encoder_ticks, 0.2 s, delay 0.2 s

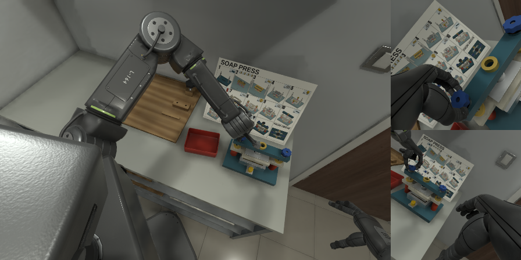R joints 61 54 -47 98 94 -69 -4, 542 -188 250, -10 26 -96, 72 68 12, 81, tips 13 -10 103, 18 89 104, 3 90 105, -11 90 102, -24 88 86. L joints 120 32 -134 114 64 -63 111, 534 164 172, -1 0 -100, -93 -38 1, 26, tips 13 -21 104, 20 -58 105, 5 -59 105, -8 -34 54, -18 -33 49. Torso joints 787. Base. Camera 187 -57 753, 29 47 -83, 88 -47 4
2748,2660,1514,3164,3121,1266,2001,81,13,-10,103,18,89,104,3,90,105,-11,90,102,-24,88,86,3414,2412,518,3341,2773,1326,3307,26,13,-21,104,20,-58,105,5,-59,105,-8,-34,54,-18,-33,49,787,0,0,2048

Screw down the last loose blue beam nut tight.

2747,2662,1515,3166,3122,1267,2001,81,13,-10,103,18,89,104,3,89,105,-11,90,102,-24,88,86,3330,2626,614,3297,2966,1660,2359,11,14,-39,99,19,-49,103,5,-50,102,-8,-34,51,-17,-33,46,788,0,0,2048
